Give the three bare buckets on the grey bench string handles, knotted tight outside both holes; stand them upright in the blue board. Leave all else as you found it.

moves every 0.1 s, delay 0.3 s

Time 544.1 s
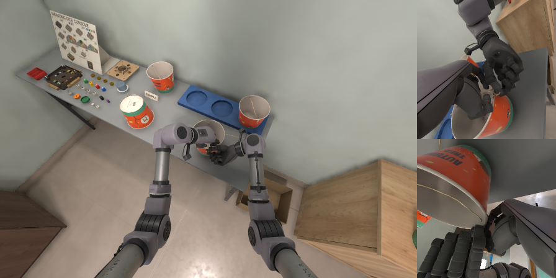C562 R499666321402482503482597481000t514541608i521549609m505545565r488542557l472540552e547647241 L502667330506599514405509470000t516465608i522442609m505456574r489460567l473462559e458645246 E500562

Lt500497500i500505500
Lt500496500i500505499
Lt500496500i500505499
Lt500495499i500505498
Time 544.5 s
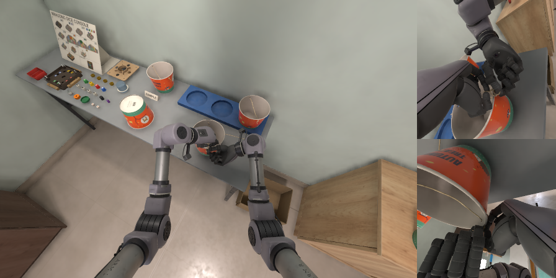C562 R499666321402482503482597481000t514541608i521549609m505545565r488542557l472540552e547647241 L502667330506599513405509470000t516461608i521448610m505456574r489460567l473462559e458645246 E500562

Lt500495499
Lt500498498i500502498r500500499
Lt501495497i500505497m500500499r500500498l500500499
Lt501493496i499507495m500500497r500500497l500500497
Lt501492496i499508495r500500497
Lm500500497r500500497
Lm500500497r500500497l500500498
Lm500500497r500500497l500500498
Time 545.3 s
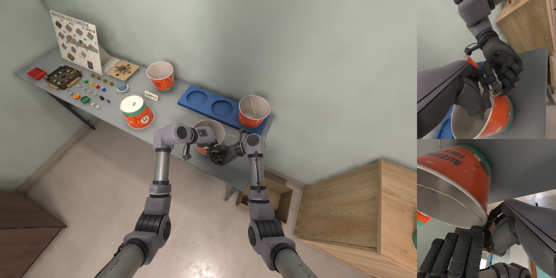C562 R499666321402482503482597481000t514541608i521549609m505545565r488542557l472540552e547647241 L502667330506599513405509470000t515459609i521451610m505456572r489460564l473462558e458645246 E500562

Lm500500497r500500497l500500498
Lm500500497r500499497l500500498
Lm500500497r500499497l500499498
Lm500500497l500499498
Rt502503499i500497498l500500501 Lm500500497r500499498l500499498
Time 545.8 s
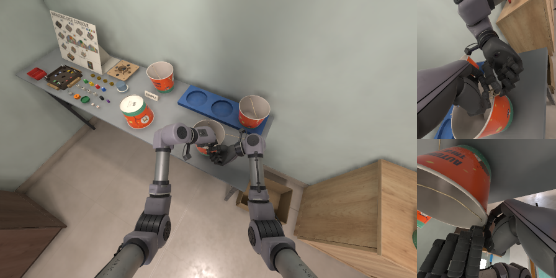C562 R499666321402482503482597481000t514541608i521549609m505545565r488542557l472540552e547647241 L502667330506599513405509470000t514458608i521451609m505456568r489460560l473462555e458645246 E500562

Rt501498500i500503500m500499504r500499503l500499503 Lm500499498l500499498
Rt501493501i501509501m500498508r500498507l501498506 Lm500499498r500499499
Rt501492501i501511501r500498508l501498506 Lr500499499l500499499
Rt501492500i501509500m500500506
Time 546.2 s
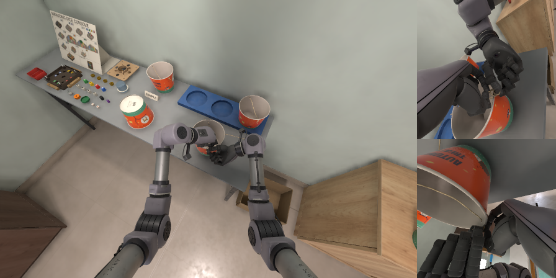C562 R499666321402482503482597481000t514541608i521549609m505545565r488542557l472540552e547647241 L502667330506599513405509470000t514458608i521451609m505456564r488459557l473461552e458645246 E500562

Rt500496500i500504500l500500502
Rt500499500
hold
hold
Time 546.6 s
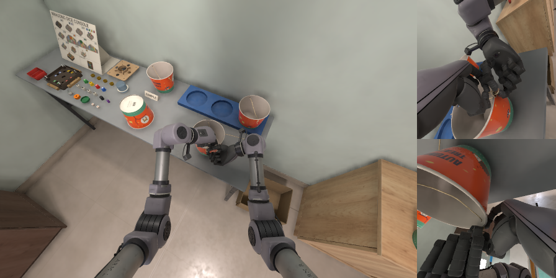C562 R499666321402482503482597481004t516533609i522560609m505543573r489540566l473537559e547647241 L502667330506599513405509470000t514458608i521451609m505455563r488457556l472460551e458645246 E500562

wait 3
R502500500
R504501499
R509500499502500500500 L500500500502501500500
R515499499505499500500 L500499498504503500500
R520495497512497500500 L501497496509508500500
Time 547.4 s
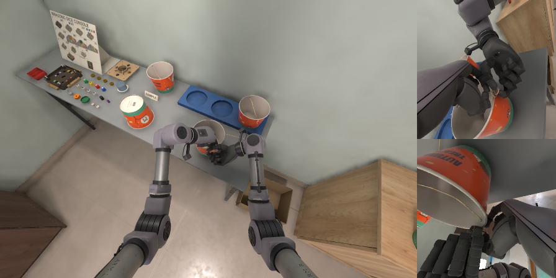C562 R500666321402482503482597481004t516533609i522560610m505544574r489540566l473538559e547648241 L502667330506599514405509470000t514458608i521451609m505455563r488457556l472460551e458645246 E500562

R522488496522494501500 L502494493516514499500
R522483495530491501500 L501494490521520498500
R520481496533489501500 L500495489525523499500
R514483501534486501500 L500497490528524500500
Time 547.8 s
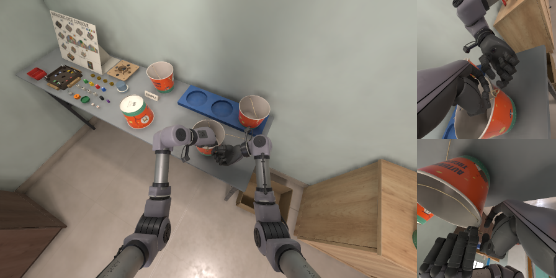C562 R506665320402482498483598494004t516533609i522560610m505544574r489540566l473538559e551649240 L502666329507597523403512479000t514458608i521451609m505455563r488457556l472460551e458646244 E500562

R508486507534483500500 L500500489530526502500
R503491512533481499500 L499503489532526504500
R499492515533479498500 L498505490533527504500
R497493514533479497500 L498506490533526504500
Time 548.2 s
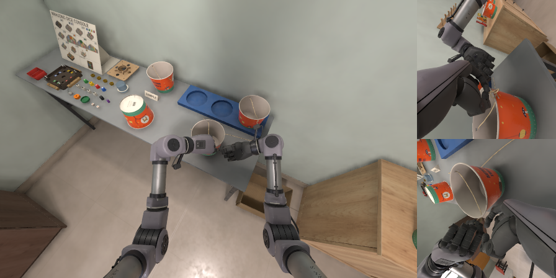C562 R514658319405489472479590537004t516533609i522560610m505544574r489540566l473538559e559649239 L503664325521582553403514518000t514458608i521451609m505455563r488457556l472460551e456650236 E500562

R496493514533479497500 L498507491534527505500
R496494513532479497500 L498507491534526505500
R495495514531478497500 L498508492534526505500
R493499514530478496500 L498509493534525505500
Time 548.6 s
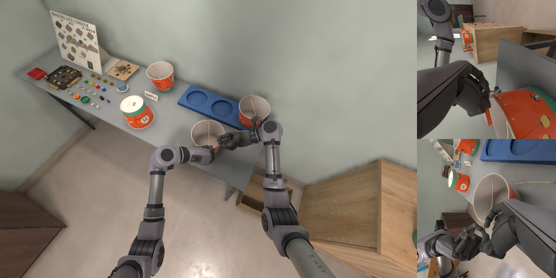C562 R514655324418513445465565567004t516533609i522560610m505544574r489540566l473538559e558643250 L503665322543552574417490555000t514458608i521451609m505455563r488457556l472460551e453653228 E500562

R489503514528477494500 L498511495536524504500
R486507514525477493500 L498513496537522503500
R484509515524476493500 L498515496537522503500
R485511514523477493500 L499514496536521503500
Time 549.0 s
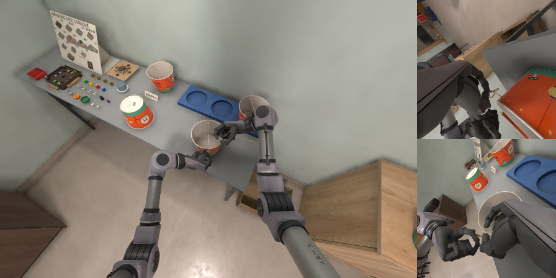C562 R512656330443548434442533574004t516533609i522560610m505544574r489540566l473538559e551633263 L503667318571514569446449567000t514458608i521451609m505455563r488457556l472460551e448654224 E500562

R485510513523477493500 L499513497536520503500
R488509510519482494500 L499510498529516503500
R492506507514487495500 L500507499521512502500
R496504503508493497500 L500503499512507501500
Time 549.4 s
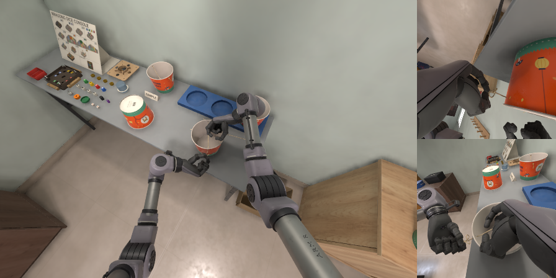C562 R507661336471574440421517559004t516533609i522560610m505544574r489540566l473538559e542621272 L503672315589486544466417544000t514458608i521452609m505455563r488457556l472460551e445654225 E500562

R499501501503497499500
hold
hold
hold
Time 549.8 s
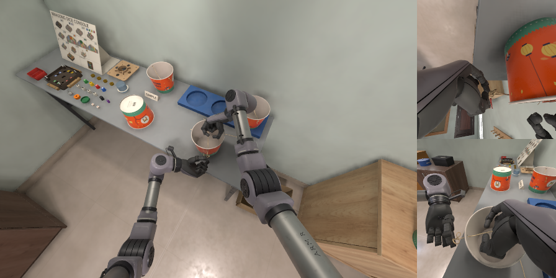C562 R505663338482583447414513550004t516533609i522560610m505544574r489540566l473538559e538618273 L503674314594480529472409529000t514458608i521452609m505455563r488457556l472460551e445654227 E500562

R499502500503500501500t500499500
R497504499507499502500
R495507497513497503500
R494510496518497504500
R494513495517497503500
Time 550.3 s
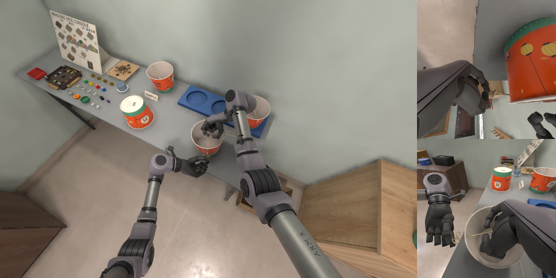C562 R505664338482584449414512550004t516533609i522560610m505544574r489540566l473538559e538619273 L503674315594480530472409529000t514458608i521452609m505455563r488457556l472460551e445654227 E500562

R495514495513498503500
R496513497508498502500
R497513497
R498509498
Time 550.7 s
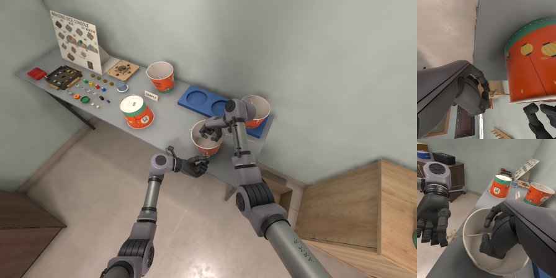C562 R502668337480592468412497548005t515532609i522560610m505544574r489540566l473538559e536628264 L503674314594480530472409530000t514458608i521452609m505455563r488457556l472460551e445654227 E500562

R499506498
hold
R500501500
hold
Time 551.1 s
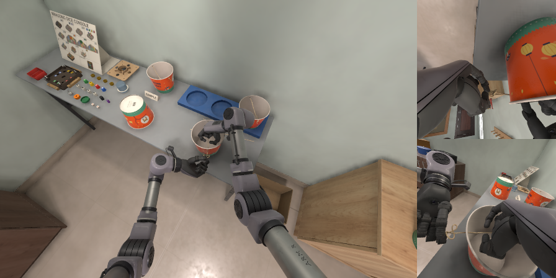C562 R501673336479594474411493546005t515532609i522560610m505544574r489540566l473538559e535631260 L503674314594480530472409530000t514458608i521452609m505455563r488457556l472460551e445654227 E500562

hold
R500501500
R499502499
hold
hold
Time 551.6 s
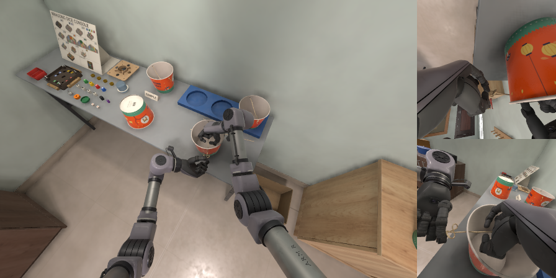C562 R501674336479594474411493546005t515532609i522560610m505544574r489540566l473538559e535631260 L503674314593480530472409530000t514458608i521452609m505455563r488457556l472460551e445654227 E500562

hold
Rt500502500i500498500
Rt500505500i500495500
Rt500505500
Rt500504500i500495500
Rt500503500i500495500
